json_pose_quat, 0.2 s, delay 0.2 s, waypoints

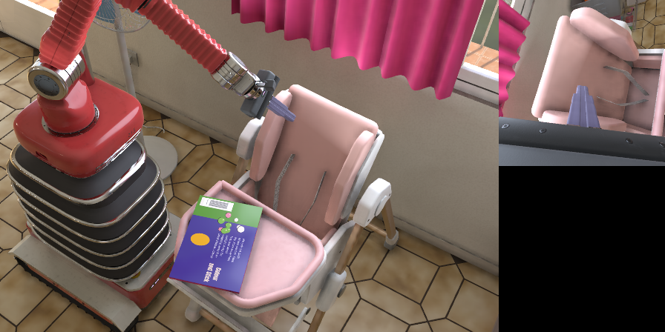R 633 300 926, 44 49 -75, 4 -85 -53, 0. Camera 1203 -801 2092, -36 56 -75, 84 55 1
{"arm": {"position": [0.633, 0.300, 0.926], "rotation": [0.271, -0.936, 0.042, -0.222], "gripper": 0.000}}

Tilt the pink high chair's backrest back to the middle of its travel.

{"arm": {"position": [0.675, 0.328, 0.916], "rotation": [0.228, -0.936, -0.134, -0.232]}}
